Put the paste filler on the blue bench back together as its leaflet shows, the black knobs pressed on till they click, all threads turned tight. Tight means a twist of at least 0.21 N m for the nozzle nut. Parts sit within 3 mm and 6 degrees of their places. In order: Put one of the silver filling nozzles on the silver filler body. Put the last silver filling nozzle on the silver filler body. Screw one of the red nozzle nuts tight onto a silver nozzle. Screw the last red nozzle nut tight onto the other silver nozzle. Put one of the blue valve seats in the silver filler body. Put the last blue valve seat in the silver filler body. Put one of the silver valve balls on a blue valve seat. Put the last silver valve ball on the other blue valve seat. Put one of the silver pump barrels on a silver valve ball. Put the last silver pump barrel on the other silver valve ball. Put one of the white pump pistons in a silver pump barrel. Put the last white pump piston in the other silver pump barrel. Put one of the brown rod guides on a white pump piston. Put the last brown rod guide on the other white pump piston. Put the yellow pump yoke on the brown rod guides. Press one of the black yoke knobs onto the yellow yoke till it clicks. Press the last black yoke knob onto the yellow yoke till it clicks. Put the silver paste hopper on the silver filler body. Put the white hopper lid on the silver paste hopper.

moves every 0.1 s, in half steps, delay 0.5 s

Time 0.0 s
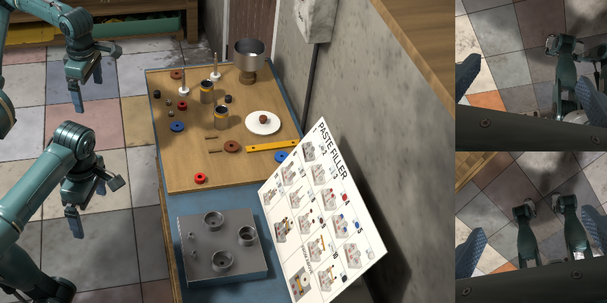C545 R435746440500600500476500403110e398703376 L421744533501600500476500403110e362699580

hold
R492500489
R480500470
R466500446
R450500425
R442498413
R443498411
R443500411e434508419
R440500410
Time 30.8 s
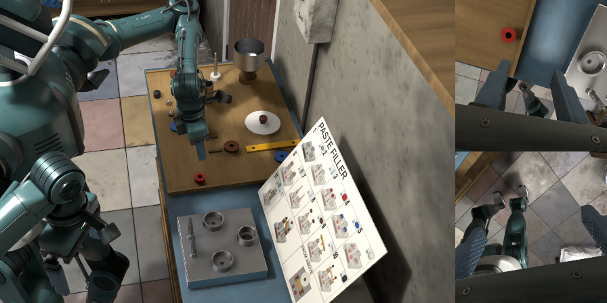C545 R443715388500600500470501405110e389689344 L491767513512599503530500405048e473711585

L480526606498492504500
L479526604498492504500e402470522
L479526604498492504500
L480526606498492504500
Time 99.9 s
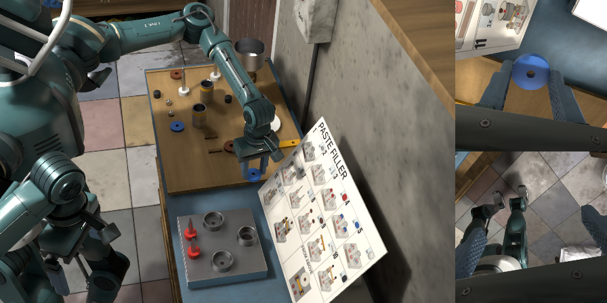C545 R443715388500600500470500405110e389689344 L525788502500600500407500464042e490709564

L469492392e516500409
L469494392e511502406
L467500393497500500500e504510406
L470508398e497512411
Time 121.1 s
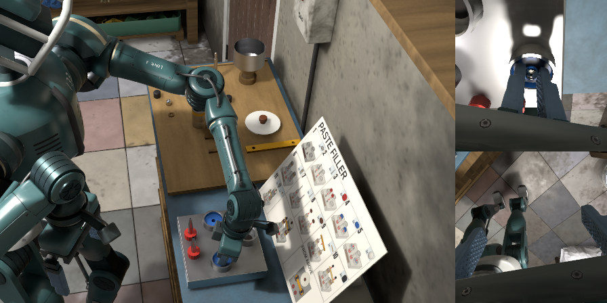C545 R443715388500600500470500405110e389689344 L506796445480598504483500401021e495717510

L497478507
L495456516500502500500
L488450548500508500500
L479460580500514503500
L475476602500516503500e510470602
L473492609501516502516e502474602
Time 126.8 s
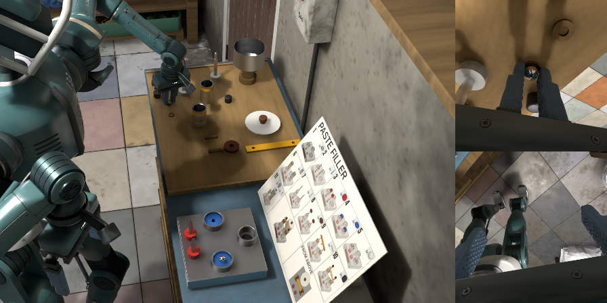C545 R443715388500600500470500405110e389689344 L466805603489598518414500449015e411708606

L520464429e521502502
L528474406e545506504
L529484400
L529488397e587494501
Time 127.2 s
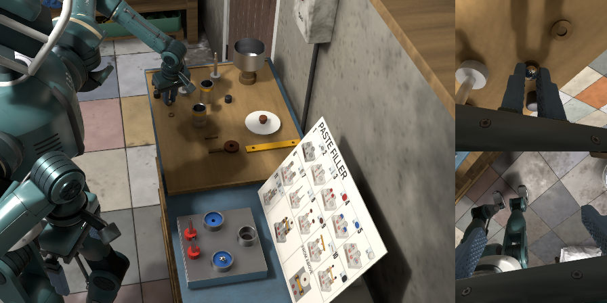C545 R443715388500600500470500405110e389689344 L466802602490598518414500449014e410708606

L528488396
L528488396500500500500
L531488396
L531488396
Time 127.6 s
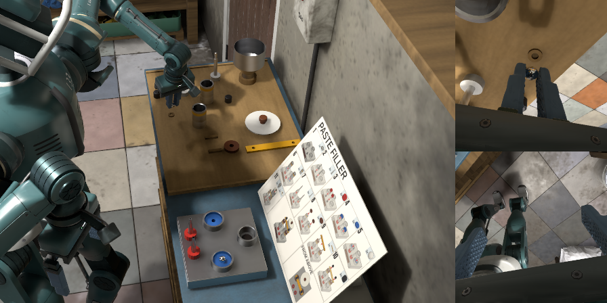C545 R443715388500600500470500405110e389689344 L471796584490598518414500449014e418708607

L531490396
L529490397500500500500
L531488396e605506436
L530488394e598504431
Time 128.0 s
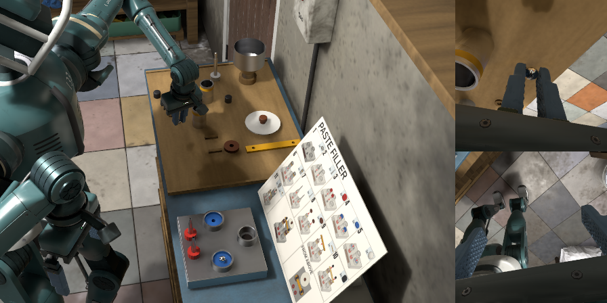C545 R443715388500600500470500405110e389689344 L477794561490598518414500449014e440707604

L528490396e591502424
L531488396
L531488396
L531488396
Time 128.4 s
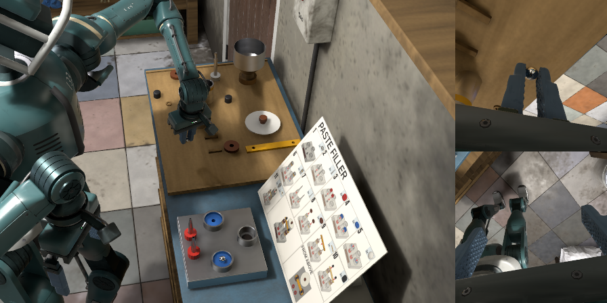C545 R443715388500600500470500405110e389689344 L483792539489598519414500449014e465707593

L531490396
L531490396
L531490396500500497500
L531492396e535498398
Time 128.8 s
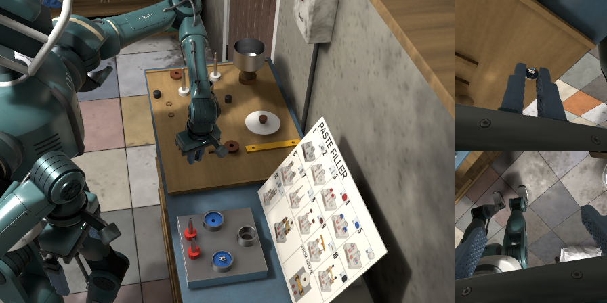C545 R443715388500600500470500405110e389689344 L489789516489598518414500449014e483707575

L528500396
L524512414
L516528447
L510530476
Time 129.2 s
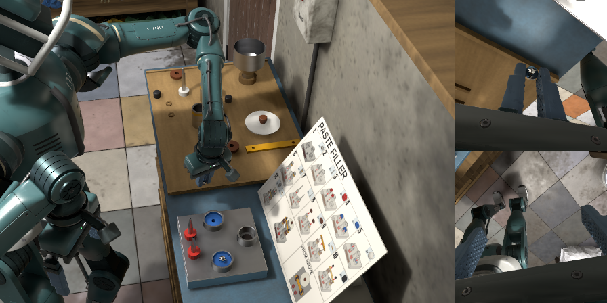C545 R443715388500600500470500405110e389689344 L495787494489598518414500449014e494709555

L504518492
hold
hold
hold
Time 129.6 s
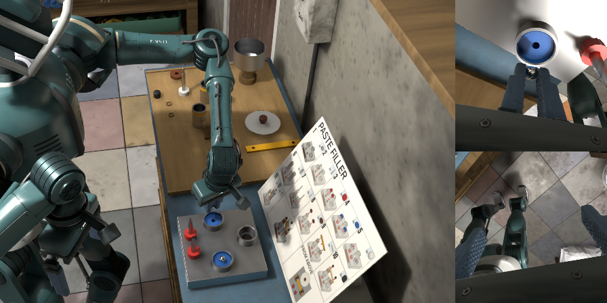C545 R443715388500600500470500405110e389689344 L500789476489598519414500449014e497711537

L501502502
L503506500
L503508500
L502510499
L500512500
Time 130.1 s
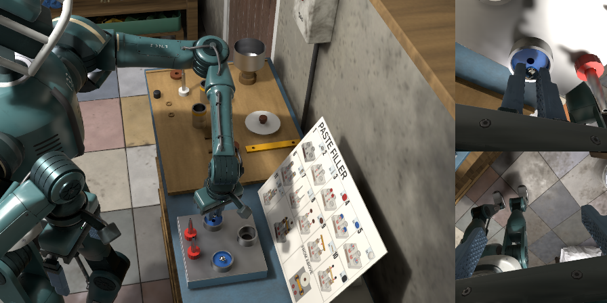C545 R443715388500600500470500405110e389689344 L500792475489598518414500449014e497713535

L500512500
L500512500
L500512500
L500508500
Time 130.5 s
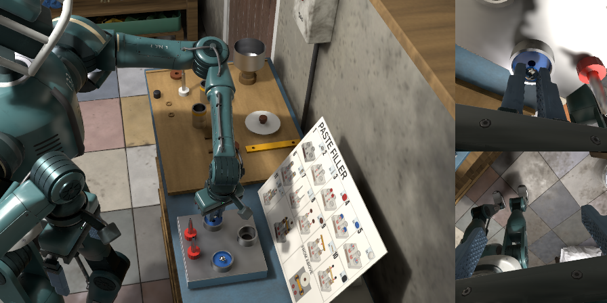C545 R443715388500600500470500405110e389689344 L501793475489598518414500449014e497714535

L500500500
hold
hold
hold
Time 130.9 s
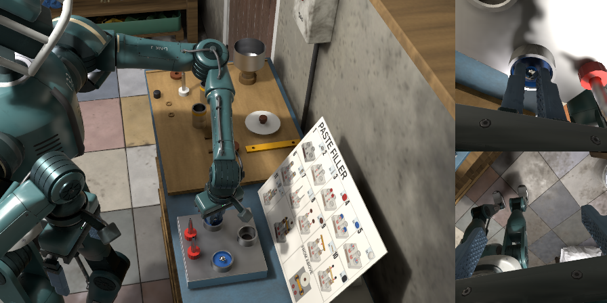C545 R443715388500600500470500405110e389689344 L501796475489598518414500449014e497715535

hold
L500500500500500500510
L500500500500500500504
L500498500
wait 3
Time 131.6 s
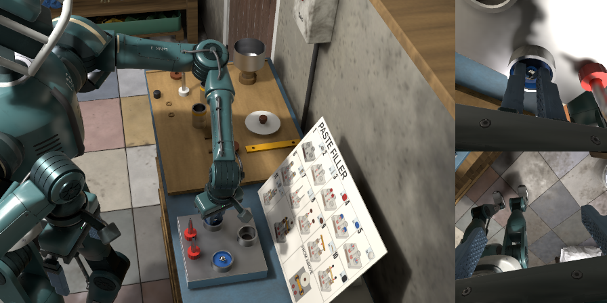C545 R443715388500600500470500405110e389689344 L501796475489598518414500449014e497715535

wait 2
L501478504
L498458514500498500500
L493450542497494500500
L491454573496490498500
L491468593495486496500
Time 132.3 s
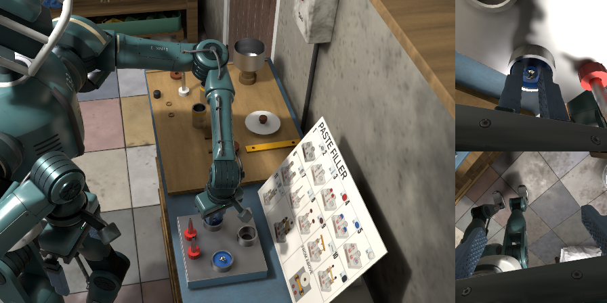C545 R443715388500600500470500405110e389689344 L501796475489598518414500449018e497715535

L488482600496484498540e467478605
L486492604496484498540
L488492603496486498540
L488494603496486498500
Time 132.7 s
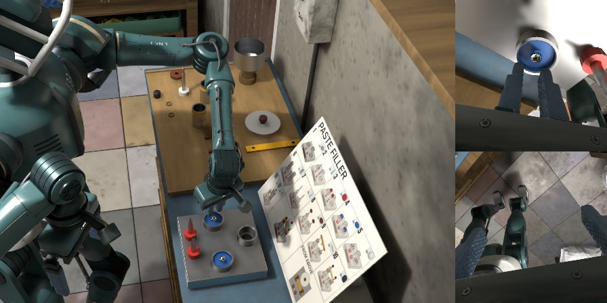C545 R443716388500600500470501405110e389689344 L500787481489598517415500447018e496710546

L488496603496486498500
L488496603496484495500
L488494603496484495500e411492585
L488494603498486497500
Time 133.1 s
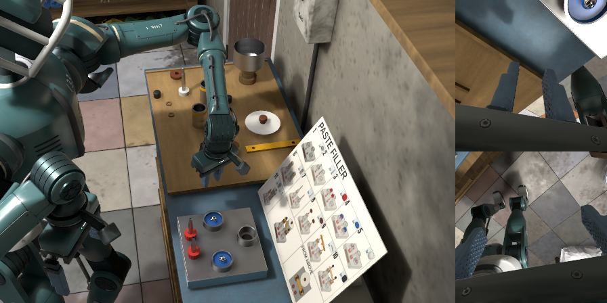C545 R443716388500600500470501405110e390690344 L498783503491599512422500437037e487707570

L488494603496486498500
L488496603495484496500
L491494603496484495500
L489494604496486495500
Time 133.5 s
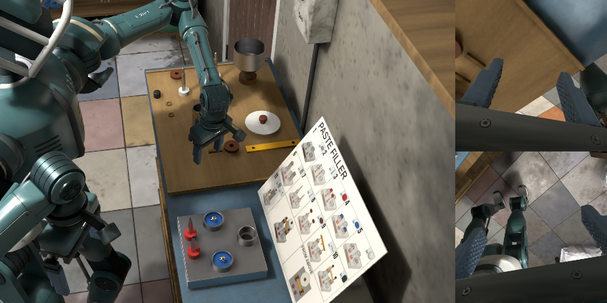C545 R443715388500600500470500405110e390690344 L496782525493599508429500429063e469706590

L489494604498486497500
L488496603499484496500
L489498597498484494500e420510509
L492508575498490497500
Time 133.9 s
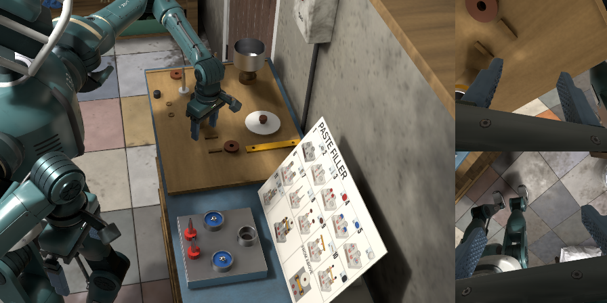C545 R443716388500600500470500405110e389690344 L493781547495600503438499422063e447706602

L495516548499494498500
L499514523
L500506507
hold
